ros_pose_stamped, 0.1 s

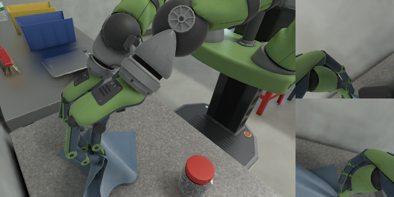R 785 10 862, -4 2 -100, 90 -43 -5, 29, tips 15 21 147, 24 65 145, 6 64 143. L 833 158 943, 17 -2 -99, -98 11 -17, 0, tips 14 -32 146, 25 -42 143, 6 -43 144. Camera 897 365 1238, -51 -58 -64, -78 63 4
right_pose: {position: {x: 0.7850, y: 0.0102, z: 0.8619}, orientation: {x: -0.845, y: -0.534, z: 0.013, w: 0.021}}
right_gripper: {position: 0.0285}
right_thumb: {thumb_x: 0.0148, thumb_y: 0.0209, thumb_z: 0.1465}
right_index: {index_x: 0.0239, index_y: 0.0647, index_z: 0.1448}
right_middle: {middle_x: 0.0059, middle_y: 0.0641, middle_z: 0.1434}
left_pose: {position: {x: 0.8333, y: 0.1582, z: 0.9434}, orientation: {x: -0.665, y: 0.742, z: -0.063, w: 0.057}}
left_gripper: {position: 0.0000}
left_thumb: {thumb_x: 0.0139, thumb_y: -0.0323, thumb_z: 0.1460}
left_index: {index_x: 0.0246, index_y: -0.0421, index_z: 0.1433}
left_middle: {middle_x: 0.0058, middle_y: -0.0434, middle_z: 0.1438}

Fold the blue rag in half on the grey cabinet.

right_pose: {position: {x: 0.7845, y: 0.0104, z: 0.8604}, orientation: {x: -0.845, y: -0.534, z: 0.013, w: 0.021}}
right_gripper: {position: 0.0317}
right_thumb: {thumb_x: 0.0146, thumb_y: 0.0174, thumb_z: 0.1465}
right_index: {index_x: 0.0229, index_y: 0.0646, index_z: 0.1438}
left_pose: {position: {x: 0.8335, y: 0.1582, z: 0.9433}, orientation: {x: -0.665, y: 0.742, z: -0.063, w: 0.057}}
left_thumb: {thumb_x: 0.0171, thumb_y: -0.0671, thumb_z: 0.1399}
left_index: {index_x: 0.0179, index_y: -0.0259, index_z: 0.1332}
left_middle: {middle_x: 0.0051, middle_y: -0.0312, middle_z: 0.1374}
